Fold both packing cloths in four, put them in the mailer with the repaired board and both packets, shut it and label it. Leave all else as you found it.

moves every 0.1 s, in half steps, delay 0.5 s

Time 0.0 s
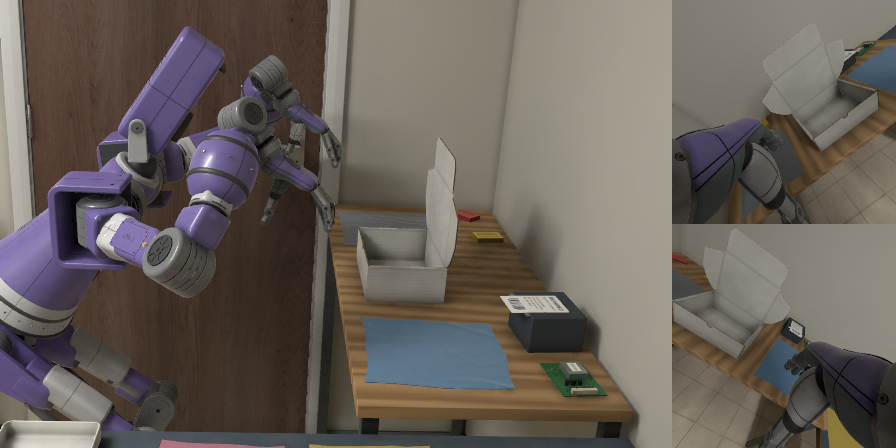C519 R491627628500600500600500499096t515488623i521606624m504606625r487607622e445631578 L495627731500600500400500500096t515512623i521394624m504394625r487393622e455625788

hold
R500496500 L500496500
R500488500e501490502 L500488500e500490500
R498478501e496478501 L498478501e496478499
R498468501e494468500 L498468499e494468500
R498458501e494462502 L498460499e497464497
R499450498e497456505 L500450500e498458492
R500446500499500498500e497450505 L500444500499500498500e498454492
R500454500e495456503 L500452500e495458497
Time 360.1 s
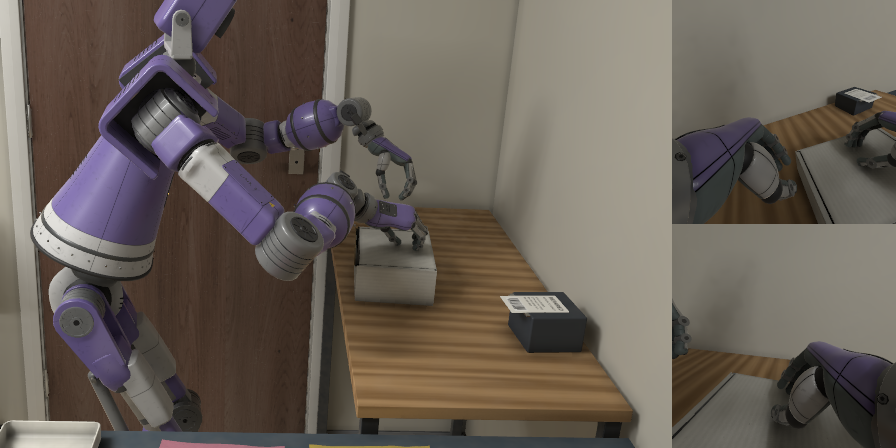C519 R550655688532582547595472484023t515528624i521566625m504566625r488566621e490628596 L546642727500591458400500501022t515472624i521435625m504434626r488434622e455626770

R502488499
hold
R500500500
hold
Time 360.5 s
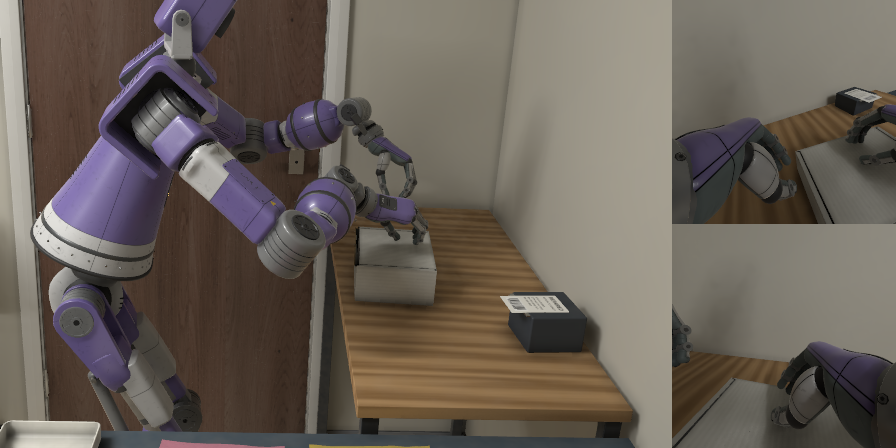C519 R550652688533582547595472484025t514525625i521566625m504566625r488566621e491627596 L546642727500591458400500501022t515472624i521435625m504434626r488434622e455626770

R499500498499500498500t500497500i500503500m500503500r500503500
R503494487497502497500
R505488472496502493500
R509480454493502487500e494482462
R509480440490502484500e489478451
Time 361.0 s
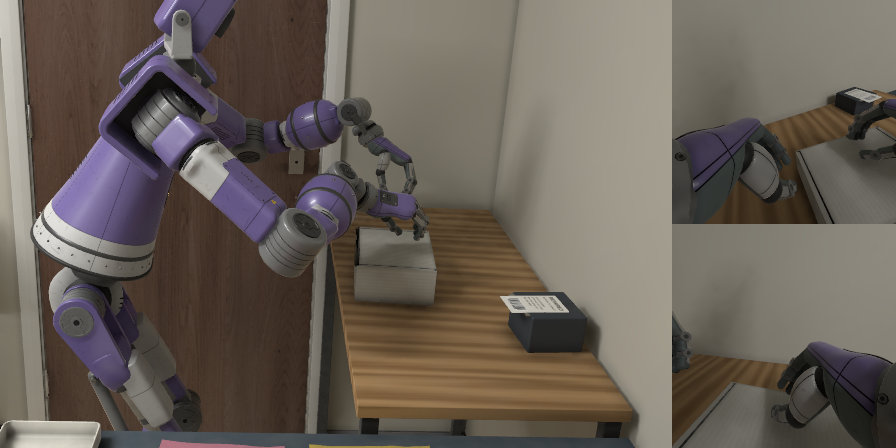C519 R550649688533582547595472484023t515528624i521566625m504566625r488566621e491626596 L546642727500591458400500501022t515472624i521435625m504434626r488434622e455626770

R515478432489502480500e486478446
R517484431489502480500
R520486433487502481500
R519488431487502481500
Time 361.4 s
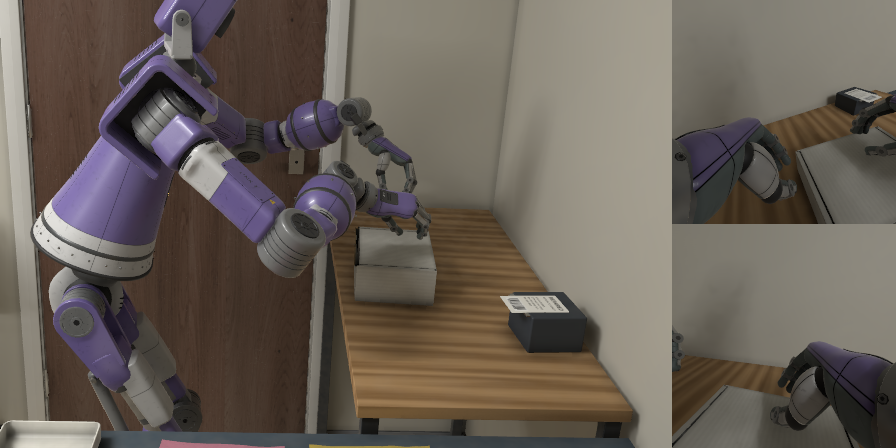C519 R551648684536582545593467484029t515525624i521569625m504569625r488569622e491626594 L546642727500591458400500501022t515472624i521435625m504434626r488434622e455626770

R522494428489502480500
R524498427489502480500e471480454
R526502427486502479500e472480458
R527504429488502478500e472484464
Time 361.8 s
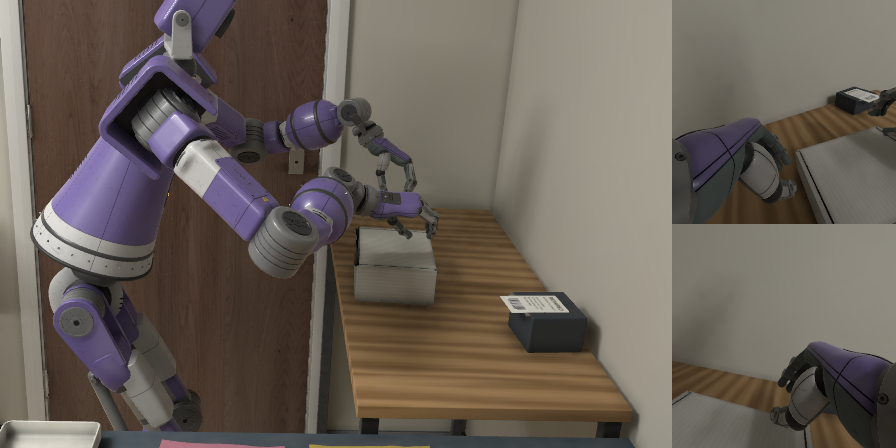C519 R555643669548579537587453486029t515525624i521569625m504569625r488569622e488621583 L546642727500591458400500501022t515472624i521435625m504434626r488434622e455626770

R526510427489502480500e470490466
R527512429489502480500e474492472
R528516433489502480500
R529518437489502480500
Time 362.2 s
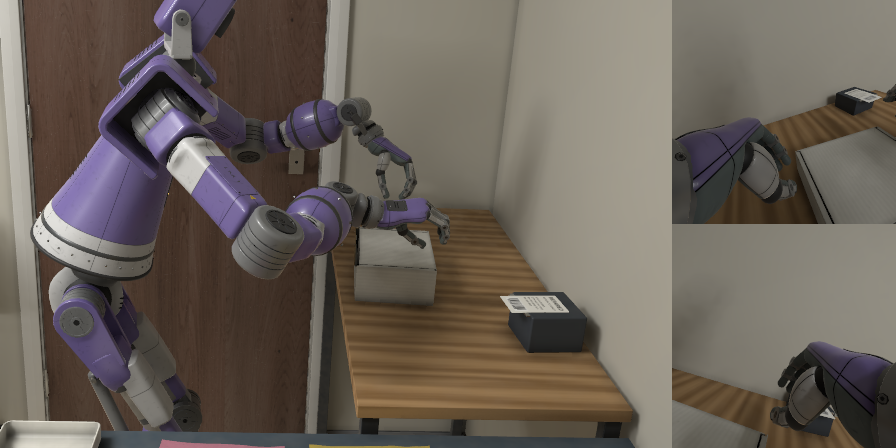C519 R560642653560575529579440490029t515525624i521569625m504569625r488569622e482618573 L546642727500591458400500501022t515472624i521435625m504434626r488434622e455626770

R535524437486504479500
R538528447486504479500
R542538462489502480500
R545544476491502482500
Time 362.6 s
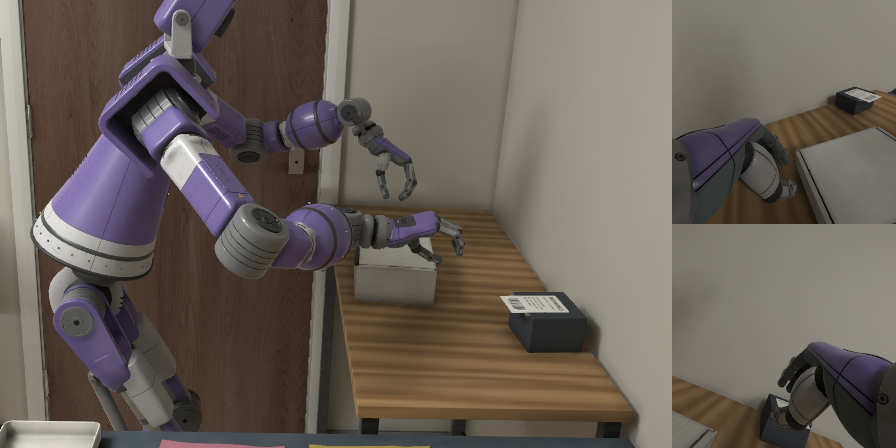C519 R566644638571567522569428495029t515525624i521569625m504569625r488569622e476615566 L546642727500591458400500501022t515472624i521435625m504434626r488434622e455626770

R540546487493502487500e520528536
R533546493494502491500
R524534498497500495500
R516526500497500497500
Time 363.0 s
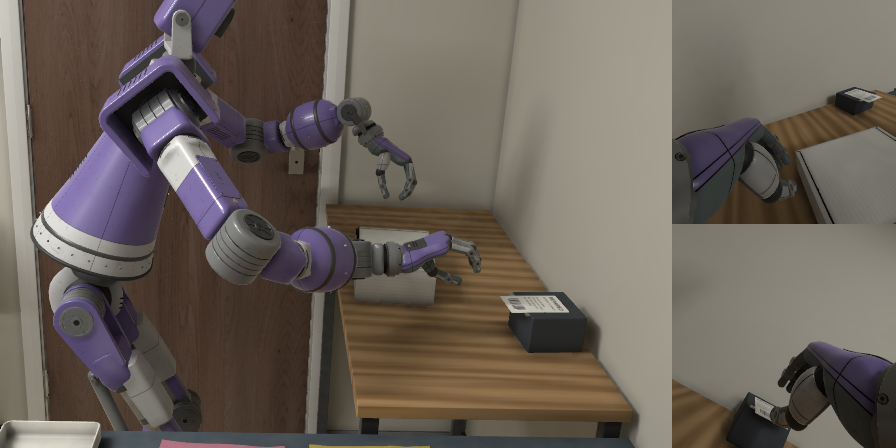C519 R574649625581557514558418501029t515525624i521569625m504569625r488569622e473617565 L546642727500591458400500501022t515472624i521435625m504434626r488434622e455626770

R508512500
R502504501
hold
hold
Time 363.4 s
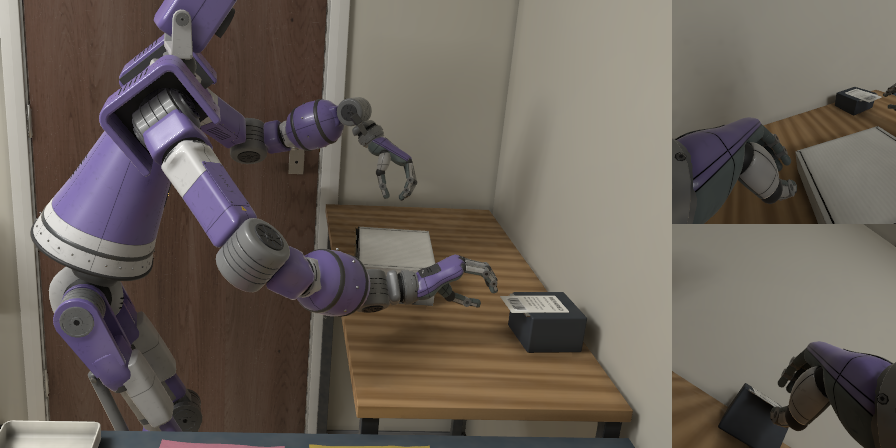C519 R582658622586551511550414505029t515525624i521569625m504569625r488569622e476623572 L546642727500591458400500501022t515472624i521435625m504434626r488434622e455626770

R502500501
R506500500
R511500501
R513502501
R511502501
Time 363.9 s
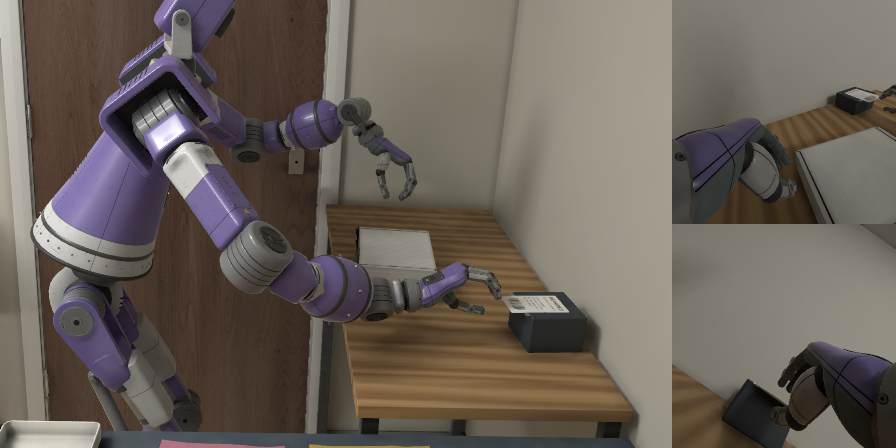C519 R584661622586550510549413506029t515525624i521569625m504569625r488569622e477626575 L546642727500591458400500501022t515472624i521435625m504434626r488434622e455626770

R510502499
R510500499
R511500501
R513500501
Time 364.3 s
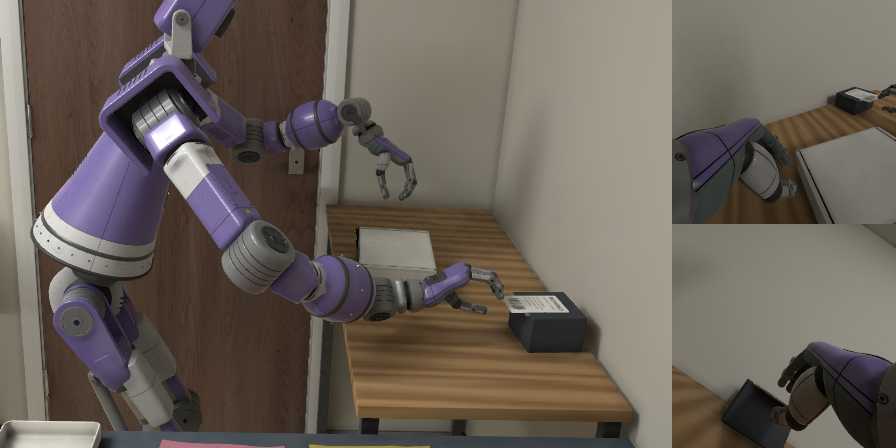C519 R586661623586550510549413506029t515525624i521569625m504569625r488569622e478626576 L546642727500591458400500501022t515472624i521435625m504434626r488434622e455626770

R513502501
R513502501502500499500
R514502498
R515500500
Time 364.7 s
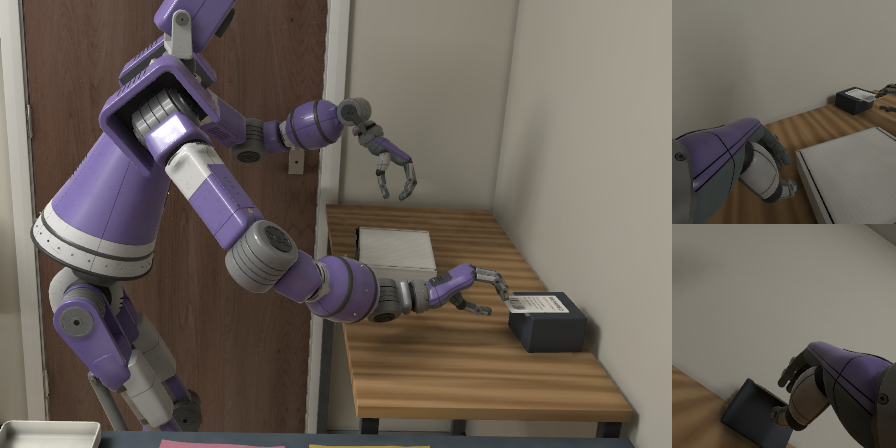C519 R588661623586550510549413506029t515525624i521569625m504569625r488569622e479626577 L546642727500591458400500501022t515472624i521435625m504434626r488434622e455626770

R511500501
R511500501
R511500501
R511498501
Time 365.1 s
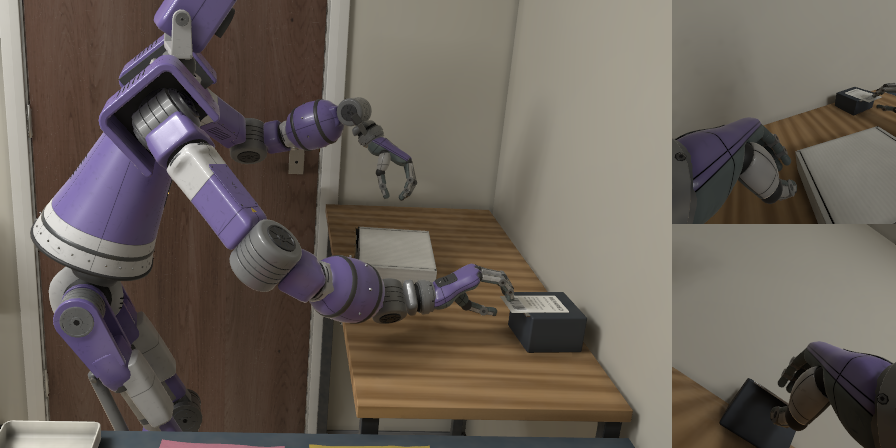C519 R591661623586549511549413505029t515525624i521569625m504569625r488569622e481626580 L546642727500591458400500501022t515472624i521435625m504434626r488434622e455626770

R511500501
R509500504
hold
hold
